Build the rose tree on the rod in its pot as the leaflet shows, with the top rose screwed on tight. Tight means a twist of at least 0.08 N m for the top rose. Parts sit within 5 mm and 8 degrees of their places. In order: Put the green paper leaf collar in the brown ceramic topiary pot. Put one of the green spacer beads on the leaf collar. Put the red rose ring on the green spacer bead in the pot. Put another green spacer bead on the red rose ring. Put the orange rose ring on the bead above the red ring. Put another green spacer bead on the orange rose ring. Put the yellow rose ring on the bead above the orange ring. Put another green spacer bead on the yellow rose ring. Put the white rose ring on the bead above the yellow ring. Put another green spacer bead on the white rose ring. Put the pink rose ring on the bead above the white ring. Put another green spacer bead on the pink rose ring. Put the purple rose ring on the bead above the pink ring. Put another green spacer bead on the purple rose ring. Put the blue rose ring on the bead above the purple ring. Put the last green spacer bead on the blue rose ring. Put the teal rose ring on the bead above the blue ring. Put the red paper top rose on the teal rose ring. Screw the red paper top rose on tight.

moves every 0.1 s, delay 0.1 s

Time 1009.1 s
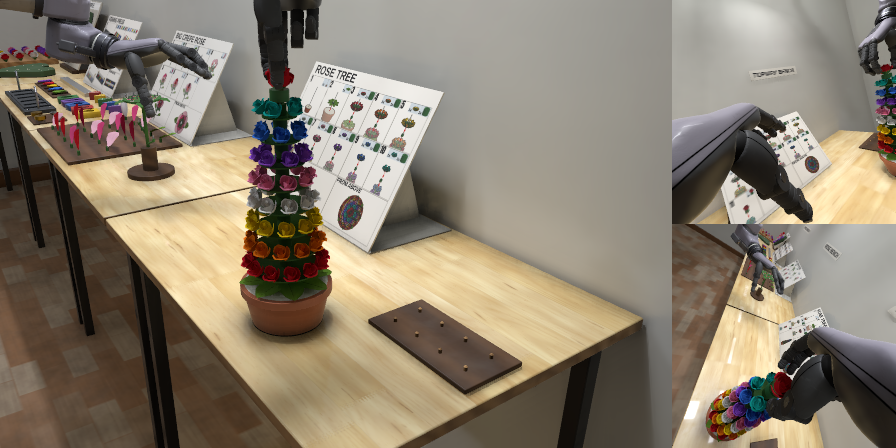C522 R485526444500600500474500597045t515517624i523576625m505576625r489540566l473538559e421476393 L432548526559575469419556483096t515512623i526395624m505394625r484394622l460398603e324491499

R500501499500471501500
R500500499500470501500
R500499500499473501500
R500500500499483500500
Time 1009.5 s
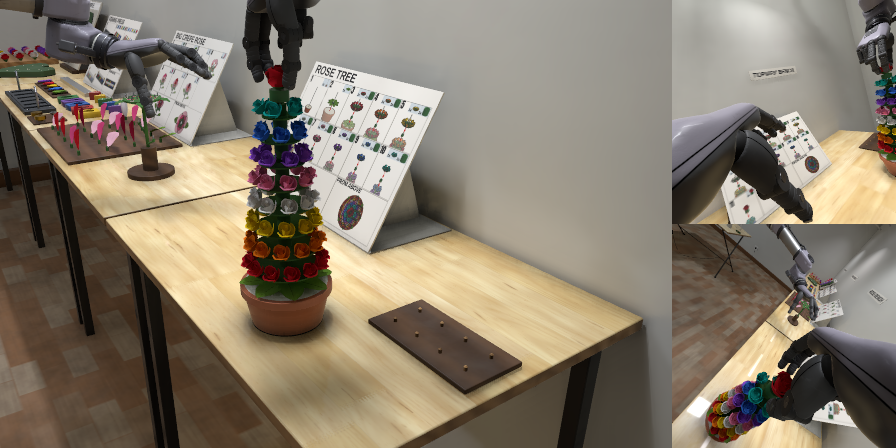C522 R485526443499600501435499576045t515517624i523576625m505576625r489540566l473538559e429472405 L432548526559575469419556483096t515512623i526395624m505394625r484394622l460398603e324491499

R499500500
hold
hold
Rt500502500i500498500m500499500
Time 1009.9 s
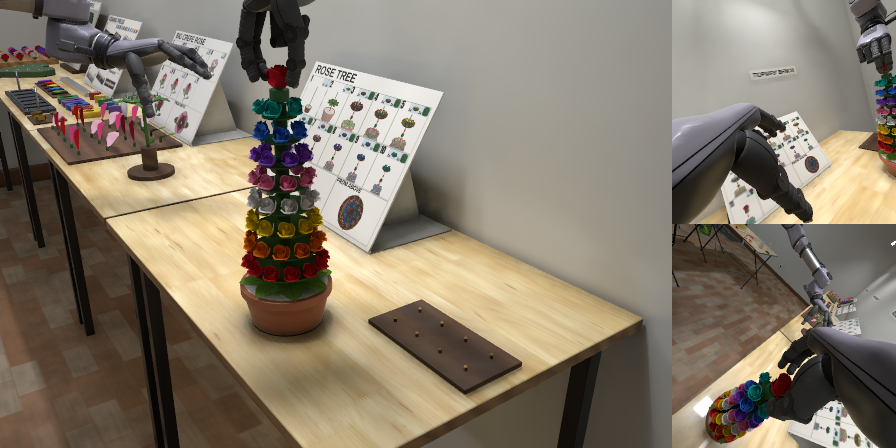C522 R485526443500600500427500568045t515517624i523576625m505576625r489540566l473538559e429472407 L432548526559575469419556483096t515512623i526395624m505394625r484394622l460398603e324491500

Rt500505500i500495500m500495500
hold
Rt500505500i500495500m500495500
Rt500499500i500495500m500495500
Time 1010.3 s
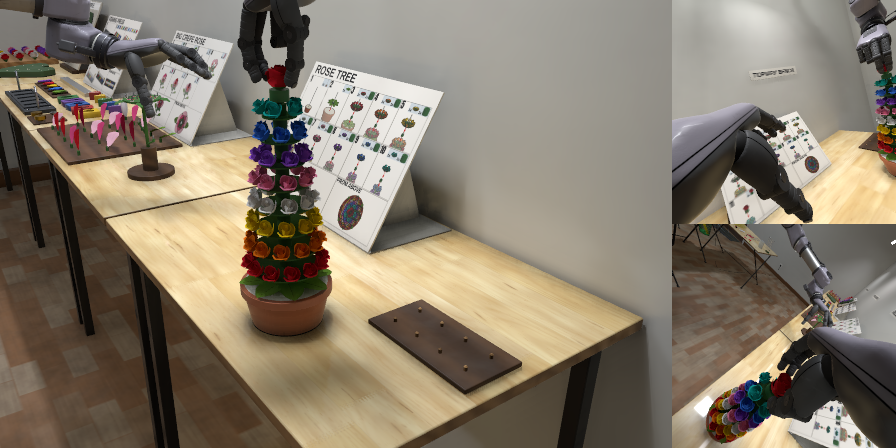C522 R485526443499600500427500569037t515520624i523572625m505572625r489540566l473538559e429472407 L432548526559575469419556483096t515512623i526395624m505394625r484394622l460398603e324491500

Ri500495500
Ri500495500m500495500
Ri500495500m500495500
Ri500495500m500500501
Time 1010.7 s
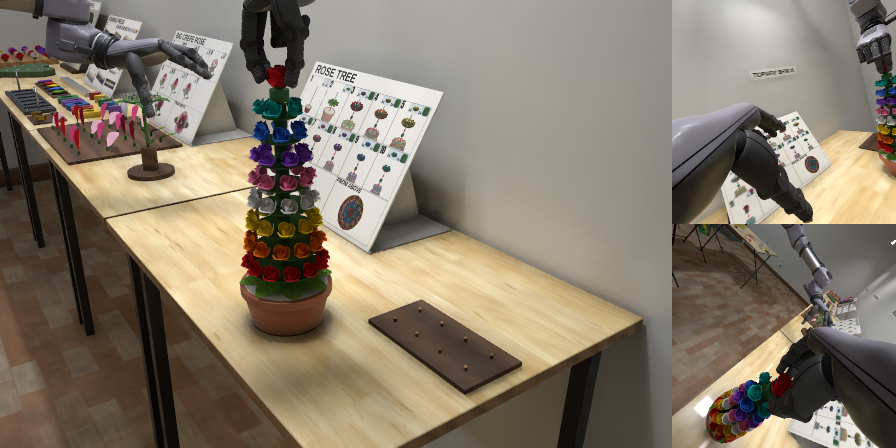C522 R485526443499600500427500569032t515519624i522565625m505567625r489540566l473538559e429472407 L432548526559575469419556483096t515512623i526395624m505394625r484394622l460398603e324491500

Ri499494500m500501500
Rt500505499i500498499m500498499
Rt500507499i500498499m500496499r500500497l500500498
Rt500506499m500497499
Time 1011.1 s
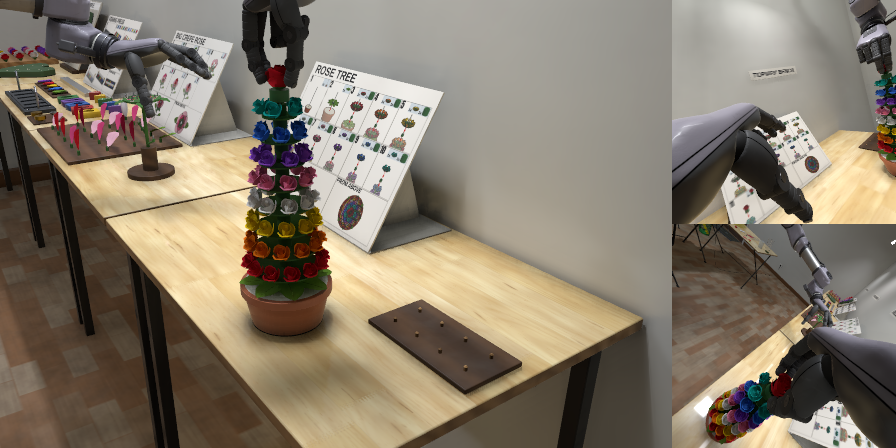C522 R485527443499600500427500569030t515520624i522564626m505566625r489540565l473538559e429472407 L432548526559575469419556483096t515512623i526395624m505394625r484394622l460398603e324491500

R501500500r500500497l500500497
R501500500500502500500i500497499m500497499r500500497
R500500500500511500500l500500498
R500499500500520500500r500501498l500501498
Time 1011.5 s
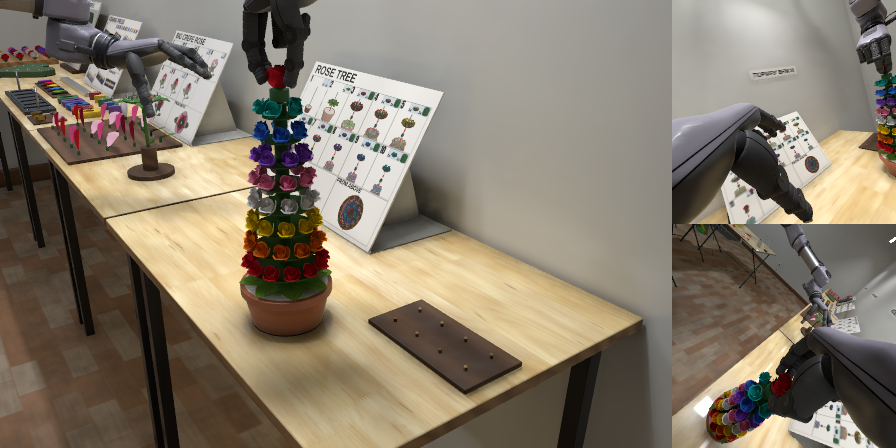C522 R485527443499600500433500574029t515521624i522564625m505566625r489540561l473538556e428472405 L432548526559575469419556483096t515512623i526395624m505394625r484394622l460398603e324491500

R500499500500524500500
R501499500500525500500r500501499
R502499500500525500500t501506500i500496499m500496499r500501498l500501499
R502499500500525500500t501507499
